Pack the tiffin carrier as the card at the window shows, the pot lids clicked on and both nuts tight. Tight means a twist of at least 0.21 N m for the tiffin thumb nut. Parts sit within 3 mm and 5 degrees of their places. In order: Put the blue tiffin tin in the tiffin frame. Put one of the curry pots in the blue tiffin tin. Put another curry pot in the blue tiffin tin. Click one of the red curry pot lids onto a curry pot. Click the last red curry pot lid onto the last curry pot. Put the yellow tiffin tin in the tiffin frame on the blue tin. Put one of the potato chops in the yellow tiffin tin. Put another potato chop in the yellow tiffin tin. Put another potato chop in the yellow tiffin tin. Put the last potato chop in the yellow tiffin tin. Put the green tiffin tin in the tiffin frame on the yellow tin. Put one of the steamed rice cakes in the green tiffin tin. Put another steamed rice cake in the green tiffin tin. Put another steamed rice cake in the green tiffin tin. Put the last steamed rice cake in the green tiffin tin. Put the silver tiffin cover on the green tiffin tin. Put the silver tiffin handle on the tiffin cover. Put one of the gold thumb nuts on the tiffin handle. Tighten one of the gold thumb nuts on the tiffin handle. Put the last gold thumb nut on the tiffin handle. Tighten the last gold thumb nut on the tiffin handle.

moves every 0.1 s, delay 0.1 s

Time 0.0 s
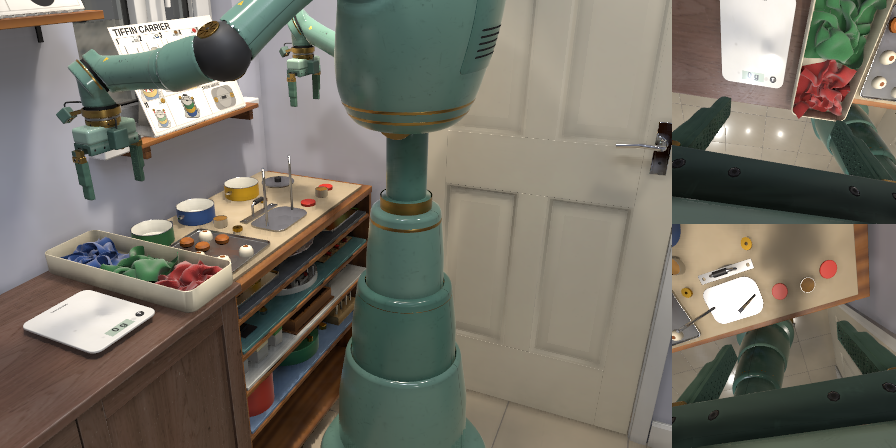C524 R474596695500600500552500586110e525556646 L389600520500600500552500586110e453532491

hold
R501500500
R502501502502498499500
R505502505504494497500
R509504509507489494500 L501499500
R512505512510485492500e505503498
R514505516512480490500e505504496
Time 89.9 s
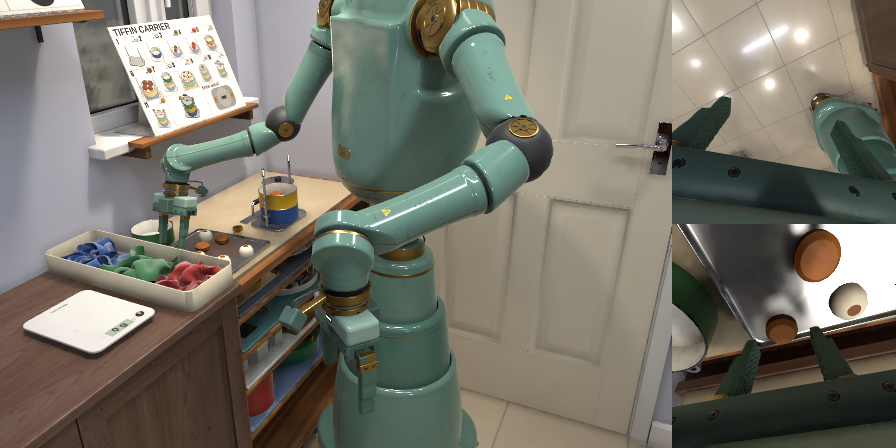C524 R387668599486595473589500454056e462595628 L500638417500600500459500591110e562564448

R500501501
hold
hold
R499507500
R498513499
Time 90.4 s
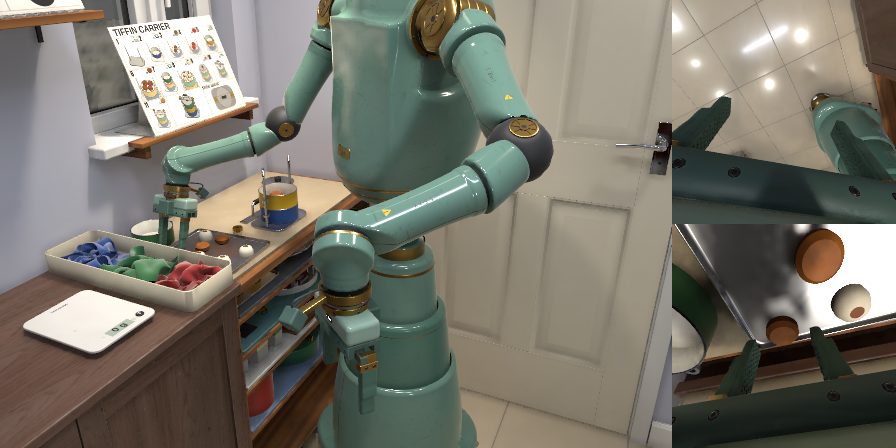C524 R387669599485595473589500454056e462595628 L500638417500600500459500591110e562564448

R498514498
R499511498
R500506498
R500502499
R500500500
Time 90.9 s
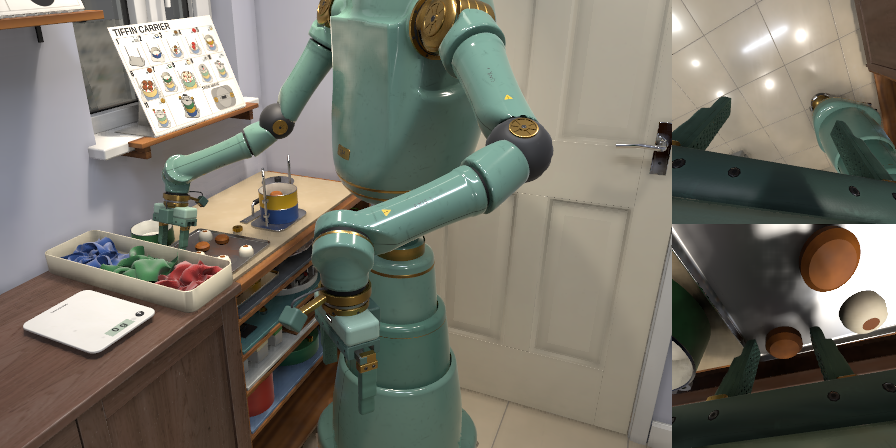C524 R386675598486595473589500454056e459593626 L500638417500600500459500591110e562564448

hold
R500499501500500500479
hold
hold
hold
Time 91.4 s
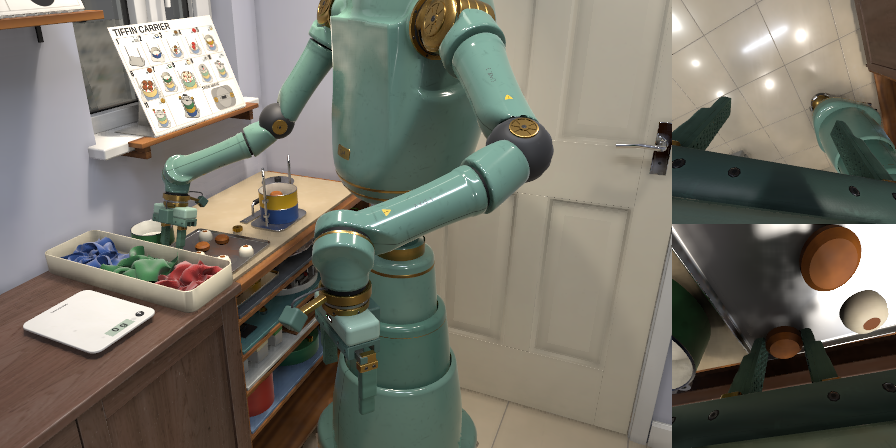C524 R386675598485595473589500454038e458593626 L500638417500600500459500591110e562564448

R500499500
R500493500
R500487500
R500479500
R500476501
R499480500
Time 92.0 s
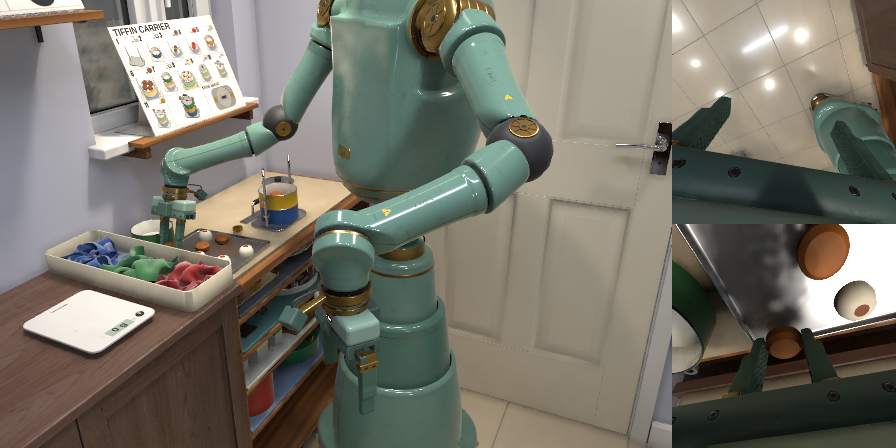C524 R385667598485595473589501454038e462595627 L500638417500600500459500591110e562564448

R500488499
R500494499
hold
hold
hold
R506497506500498500500
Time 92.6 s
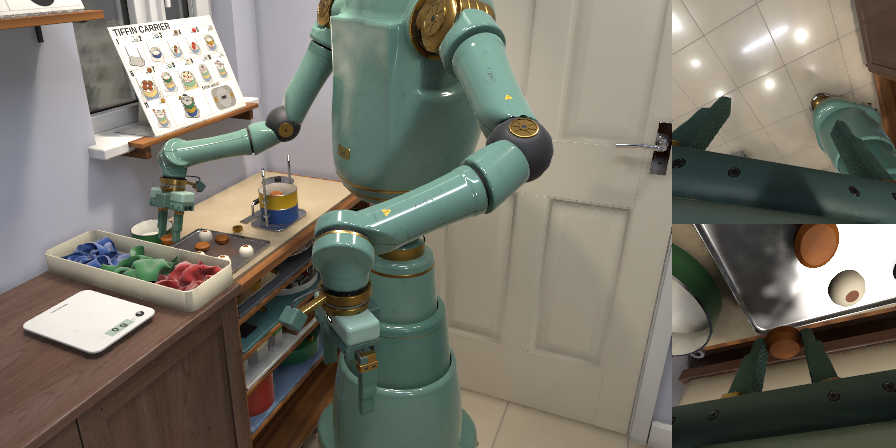C524 R385664598485595473589501454038e462595627 L500638417500600500459500591110e562564448

R513495514500495500500
R525491527499491500500e524511525
R535488537499488500500e532511534
R542488543500485500500e536509538
R543488544500483500500
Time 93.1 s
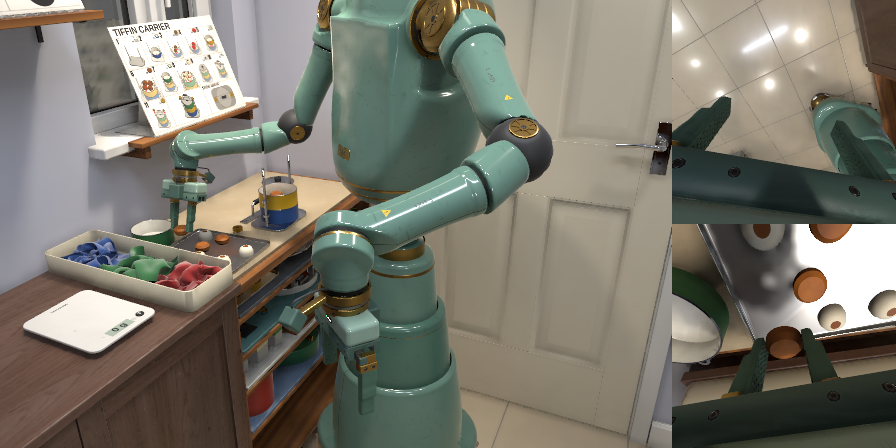C524 R396660610489595471594501467038e475600641 L500638417500600500459500591110e562564448

R543488545500482499500
R543487545500483499500
R545486547500483499500
R548484547499483499500
R551484546499482499500e539486537
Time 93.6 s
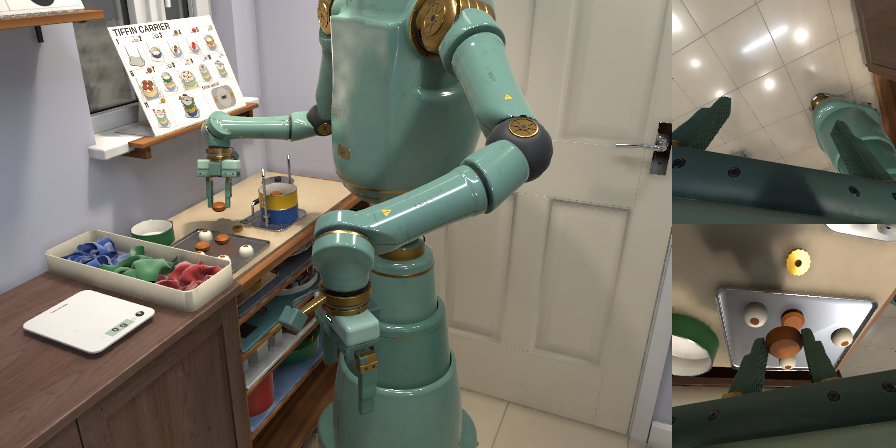C524 R416654632497595470600501494038e489599657 L500638417500600500459500591110e562564448

R554485543500482499500e542484532
R557488534500483499500e545484525
R556491523500485499500e545484517
R549498511500488499500e539489506
R538505503500491499500e530494498
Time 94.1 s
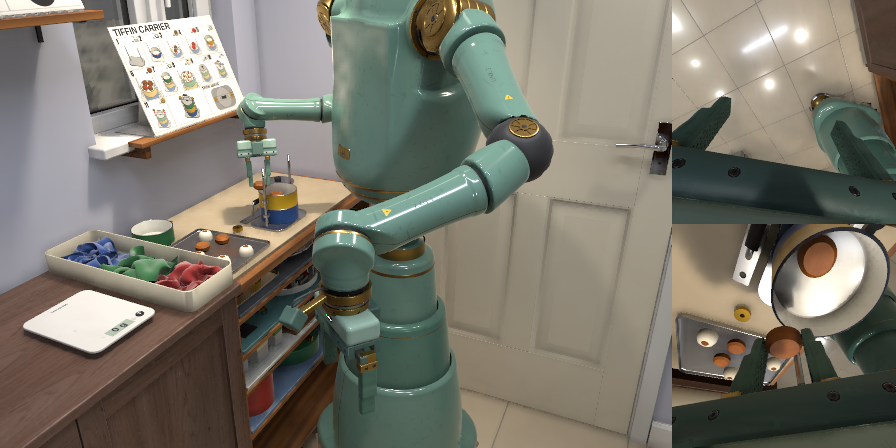C524 R443646652506595470597502523038e512592673 L500638417500600500459500591110e562564448

R522510499e517500494 L500500500
R510511499500498499500
R503507500
hold
hold
